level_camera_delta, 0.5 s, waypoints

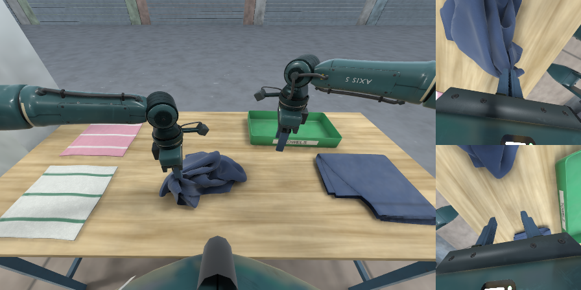R 190 346 403, 0 100 0, 23 0 97, 52. L -115 396 320, 1 100 2, 16 1 -99, 3. Base. Head 0 42. Camera 1348, 0 67 74, 100 0 0

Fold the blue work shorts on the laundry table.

L493491496500500501502 B500500500
